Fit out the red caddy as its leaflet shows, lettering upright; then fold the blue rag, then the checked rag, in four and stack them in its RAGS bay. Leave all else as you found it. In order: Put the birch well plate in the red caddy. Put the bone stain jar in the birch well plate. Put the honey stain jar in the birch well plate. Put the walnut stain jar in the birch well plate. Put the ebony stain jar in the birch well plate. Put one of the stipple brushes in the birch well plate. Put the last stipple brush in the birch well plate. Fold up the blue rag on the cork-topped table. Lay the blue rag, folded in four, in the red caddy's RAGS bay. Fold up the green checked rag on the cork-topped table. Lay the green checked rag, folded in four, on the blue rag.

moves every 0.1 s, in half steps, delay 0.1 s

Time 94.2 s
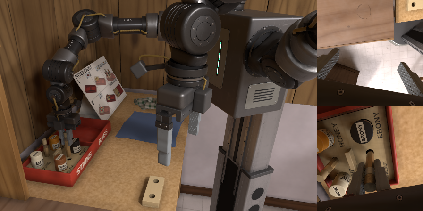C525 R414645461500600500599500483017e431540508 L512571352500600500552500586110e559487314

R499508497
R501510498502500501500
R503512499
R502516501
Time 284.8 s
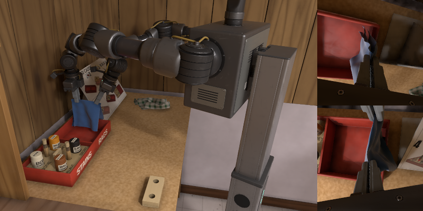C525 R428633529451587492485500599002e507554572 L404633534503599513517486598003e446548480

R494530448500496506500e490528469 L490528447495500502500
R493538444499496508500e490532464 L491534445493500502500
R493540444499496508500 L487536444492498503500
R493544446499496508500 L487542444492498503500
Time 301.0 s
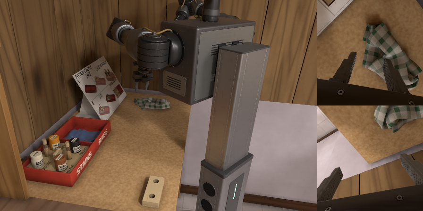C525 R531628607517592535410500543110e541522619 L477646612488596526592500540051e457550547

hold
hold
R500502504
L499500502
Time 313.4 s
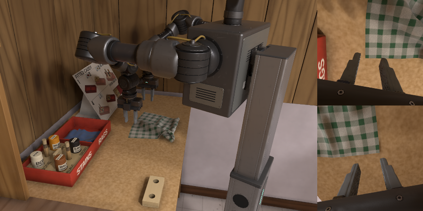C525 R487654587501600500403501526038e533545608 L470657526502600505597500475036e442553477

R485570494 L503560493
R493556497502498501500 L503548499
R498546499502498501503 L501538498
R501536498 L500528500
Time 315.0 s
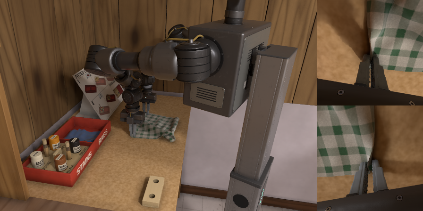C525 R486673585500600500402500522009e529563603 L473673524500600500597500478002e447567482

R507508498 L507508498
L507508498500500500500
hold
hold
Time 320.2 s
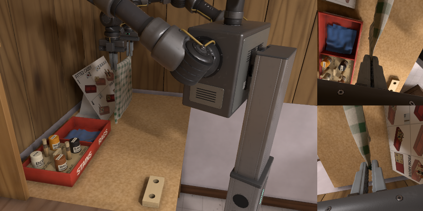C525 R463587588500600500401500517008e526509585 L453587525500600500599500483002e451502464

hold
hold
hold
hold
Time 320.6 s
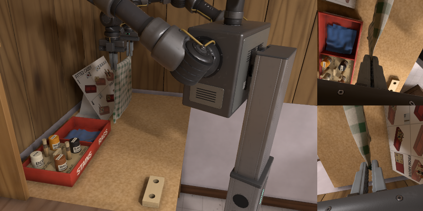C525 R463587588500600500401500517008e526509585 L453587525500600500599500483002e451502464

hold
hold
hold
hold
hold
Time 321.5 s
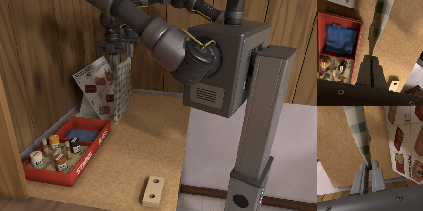C525 R463591588500600500401500517008e525510585 L452591525500600500599500483002e450503465

R499570502 L500570500
R527562497 L527562495504500500500
R557552491 L557552490511500500500
R578544487 L578544485513500499500
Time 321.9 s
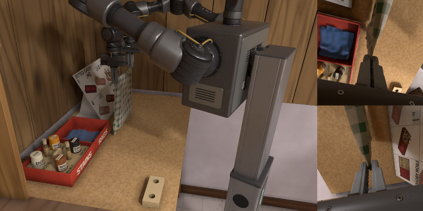C525 R465604588500600500401500517008e525518590 L455604525500600502599500483002e446512466

R585542485 L585544483513500499500
R583546484500500500500 L584548487511500498500e492528510
R580552487 L578552487508500497500
R575556488e535522539 L573556487506500496500
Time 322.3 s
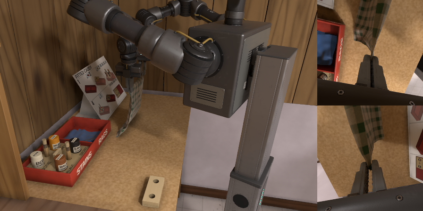C525 R482614585500600500401500517008e535522603 L472614522501599511599501483002e443518466

R575558488 L575558488507500498500
R576558486 L575558488507500498500
R575558488 L574558485507500498500
R573558487 L573558487507500498500
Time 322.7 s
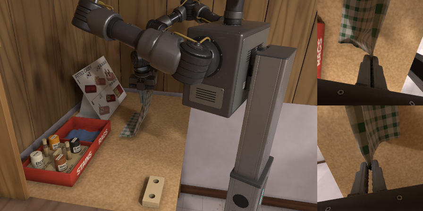C525 R498626582500600500401500517008e542527612 L487626519502599515599500483002e444527474

R571556488 L571556488
R562550489 L562550489504500500500
R548538492 L548538491504500500500e521534540
R527520495 L526520493
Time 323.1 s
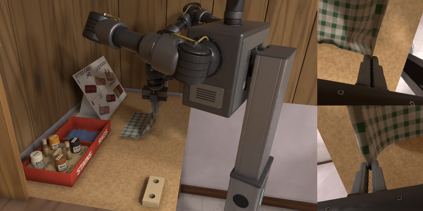C525 R511637580500600500401500517008e547535617 L501637517503598519599500483002e448538485

hold
hold
L498500499
hold
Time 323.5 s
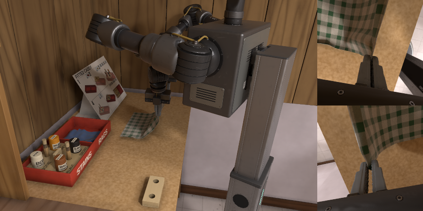C525 R514639580500600500401500517008e549537618 L503639516503598520599500483002e450540488

hold
hold
R477516500 L477516500493500502500
R451532501e463518480 L449532500484500503500
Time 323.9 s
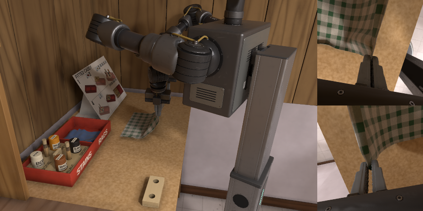C525 R513639580500600500401500517008e548537618 L503639517503598519599500483002e450540488

R429546501 L428546503478500502500
R422550503 L421550505475500503500
R425552506 L423552505481500504500
R431552508 L429550507489500502500
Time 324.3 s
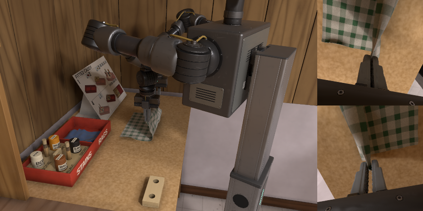C525 R499648580501600500401501517008e540543613 L488649517501600504598500483002e447545485

R435552508 L434550509495500502500
R435552508 L434552509
R434552509 L434552511
R436552512 L434552509e492530486
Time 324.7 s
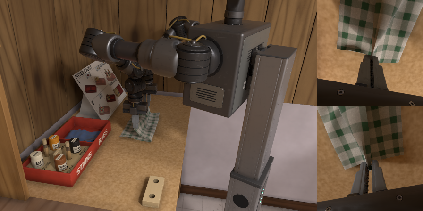C525 R485659582501600500401501517008e530553606 L474659519500600499598500483002e445552481

R447546510 L447544510
R459538508 L460538509e496536488
R468532505 L467532507e494544483
R474528505 L473528503e496532488
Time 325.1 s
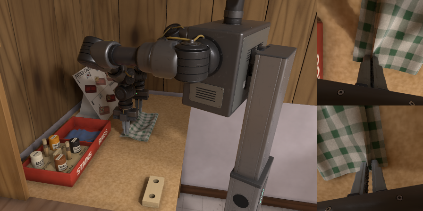C525 R475668584501600500401501517008e523561597 L464668521500600500598500483002e443559479

R484518503 L482518502
R493504502502500501517 L493504502502500501522
L502500501500500500500
hold
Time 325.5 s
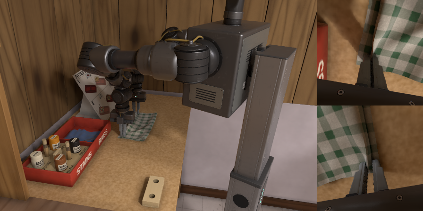C525 R472671585500600500401500517019e521565593 L461672522500600500598500483006e443563477

hold
R498498499 L498498499
R491486501 L491484501
R487472501 L484468503
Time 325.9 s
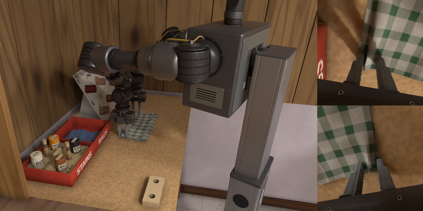C525 R472671585500600501401500517025e521565593 L461671522500600500598500483024e443563477

R486458503 L486454503
R489452500500502500504e497464501 L492448503500498500505
R499444491497506501500e506456513 L495438513500492500500
R509444482497514503505e512458524 L502436524500482500500
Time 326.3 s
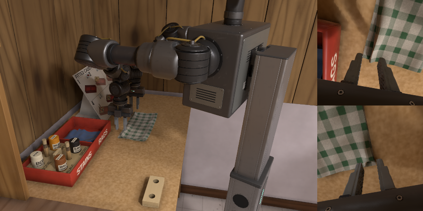C525 R469662585500600501402500518029e520560593 L458661522500600500599500484029e442557476

R519452471493526506500e524468537 L506452530500464500500
R527466461493538508506 L509474533500446500507
R534476455490548509500 L508486535500438500500
R537484448489552511505 L509490538500436500506
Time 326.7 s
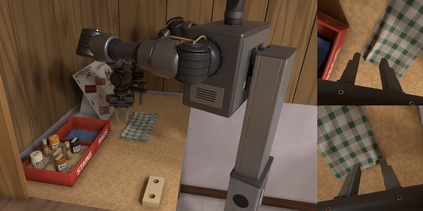C525 R474653578495600497408496538036e525553600 L459653529500600500599500513036e443552478

R541488443489556513500 L510490542500434500500
R541490443489556513506 L511490545500436500505
R543490443488556510500e526514523 L512490543500436500500
R543490442488556510505e518510515 L511492545500436500505
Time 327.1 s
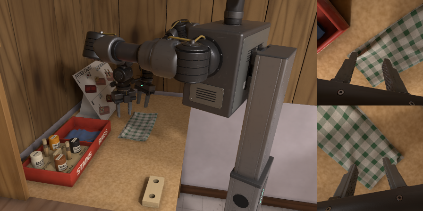C525 R482651567484598493430493572047e533556608 L461651538500600500583500556047e446554484

R541490443489556513500 L509492544500438500500
R540492445489556513505 L510490542500436500505e529496537
R539490448489554511500 L512490543500438500500e533486538
R538490450489550511503 L512490543500440500500
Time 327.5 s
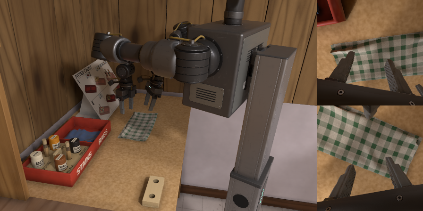C525 R490649555472596495465495593057e535559610 L463649546500600500549500587057e452556491

R531492456490542509500 L509492533500450500500
R523494468493532506500 L506494524500462500500e520496520
R512496481497518503500 L501498513499480502500e516490515
L500498504501494503505e504492506
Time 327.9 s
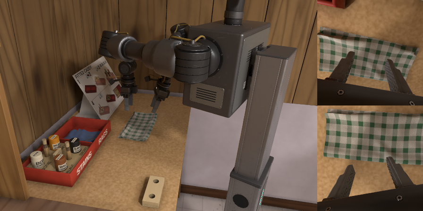C525 R496647547466594498491499600060e531560606 L465647553500600500518500598057e457555497

L500500500e498498499
L499498502500500500500
hold
R500500500
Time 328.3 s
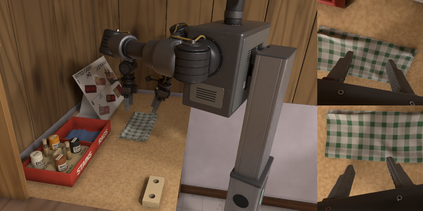C525 R497647547465594498492500600060e530560605 L465648553500600500517500598062e458554498

hold
hold
R490520503500500500495 L503520497500500500492
R481542506500500500488 L508544497500500500485
R476560508 L510564497
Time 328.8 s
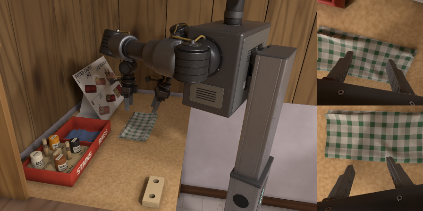C525 R496648547465594498492499600060e531562605 L465649553500600500517500598061e459555498

R476564508 L506566500
R483564504 L504564500
R492556503500500500500e510540497 L504556500
R497546501 L503546499
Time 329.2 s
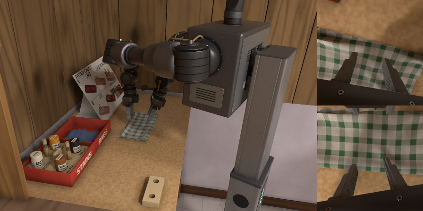C525 R491661549466594498492500600048e533573605 L466662553500600499517501598047e461565499

R500538500 L503536499
R501530498 L500528500
R500522500 L500522500
R500514500 L500516500
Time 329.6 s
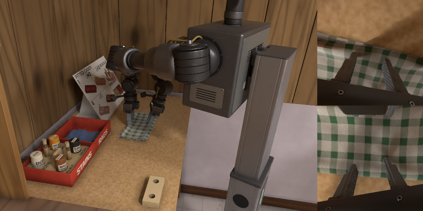C525 R491670549466594498492500600048e535579604 L467670553500600500517500598047e464571500

R502510501 L500510500
R503506499 L500506500
hold
hold
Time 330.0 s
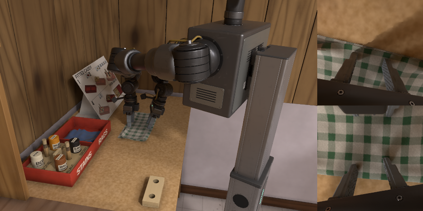C525 R491672549466594498492500600048e535581604 L467672553500600500517500598047e464572500

R500502500500500500490 L500504500501500498490
hold
hold
R499502502501500498497 L500504500500500500497
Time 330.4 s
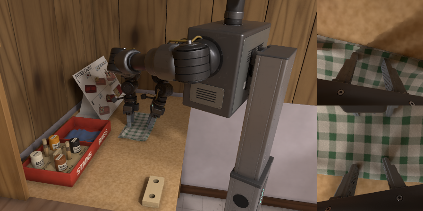C525 R491672549465594498492500600039e535581604 L467672553500600500517500598038e464572500

hold
hold
R500502500
R500502500500500500490 L500504500500500500490
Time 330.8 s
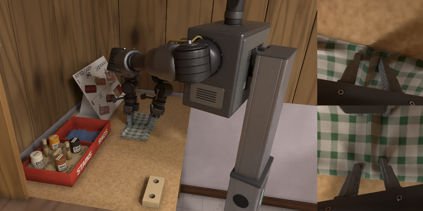C525 R491672549466594498492499600036e535581604 L467672553500600500517500598035e464572500

hold
hold
hold
R499502502500500500490 L500504500500500500490
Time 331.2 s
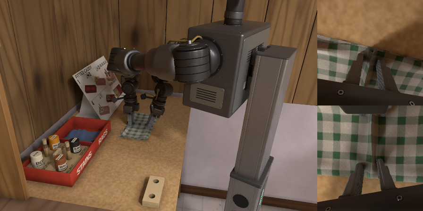C525 R491672549466594498492500600026e535581604 L467672553499600500517500598026e464572500

hold
R500502500500500500497 L500504500500500500497
hold
hold
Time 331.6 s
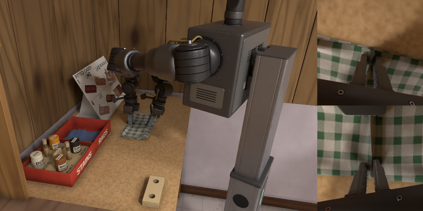C525 R491672549466594498492499600014e535581604 L467672553499600500517500598013e464572500

hold
R500502500498500499493 L501504498499500497493
hold
R500504500500500500503 L500504500500500500504
hold
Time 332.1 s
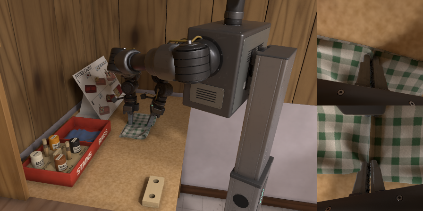C525 R491672549466594497493500600005e536581604 L467672553500600500517500598004e464572500

R502502501501500498495 L500504500500500500495
hold
hold
R501504498
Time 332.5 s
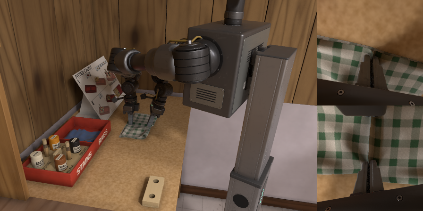C525 R491672549466594498493499600002e535581604 L467672553500600500517500598002e464572500

hold
hold
R503502499 L498502499
R503500499 L498500499
hold
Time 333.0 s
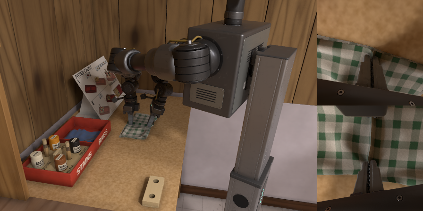C525 R491672549466594498493499600002e535581604 L467672553500600500518500598002e464572500

R503498499 L498498499
R503486499 L498486499
R500464500 L498464499
R500442500e487454506 L500442500
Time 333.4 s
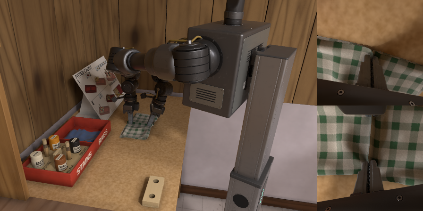C525 R491670549466594498493500600002e535580604 L467670553500600500517500598002e463571500

R501430498e483440506 L500430500
R501432498e484442503 L500430500
R501442498e487450501 L499440497
R500462500 L498460499
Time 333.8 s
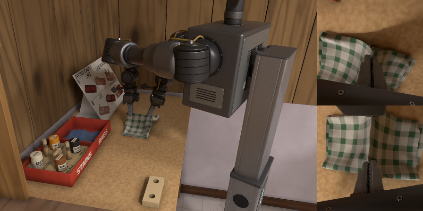C525 R491656549466594498493500600002e532570605 L467657553500600501517500598002e460563499

hold
R500496500 L500496500
hold
hold
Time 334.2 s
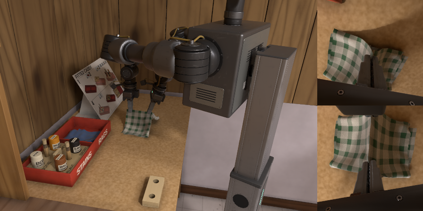C525 R491653549466594498493500600002e531565605 L467654553500600500517500598002e459559498

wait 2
R501474498499500502500 L498472499
R499448497499498502500 L496446499
R497428497499498502500 L496426499e491440495
R497424497 L497420497e494422493
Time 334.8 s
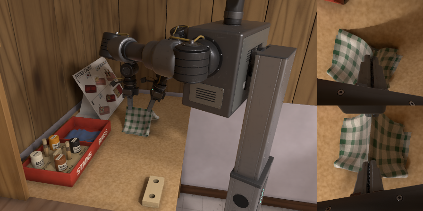C525 R490648549465594497492500600002e531562606 L466648553500600500517500598002e458556497

R489420494499498502500 L490416492e493422489
R480424490501498503500 L480420490
R463428484500498504500 L463426486503500499500
R450438479500498504500 L448436480505500498500
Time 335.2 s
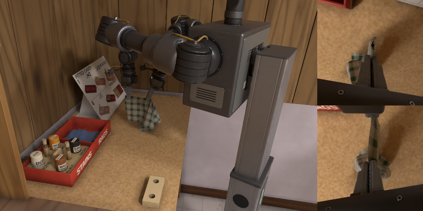C525 R488632548463593497491500600002e530548605 L465632552499600500517500598002e456541495

R435450475499496504500 L435448473505500498500
R423460471498496506500 L425458472507500498500
R419470471500498506500e471482463 L419470471507500498500
R419476471499498508500e469486458 L419476471507500498500
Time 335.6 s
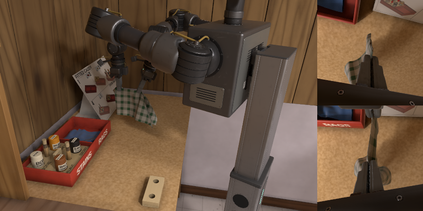C525 R476621543461592495489500599002e525541600 L452621547501600505517495598002e449534485

R422482475500498506500 L420480474506500500500
R426486481500498506500 L424484480508500501500
R433490485500498506500 L433490485506498500500
R440494488500498506500 L438494487504498500500
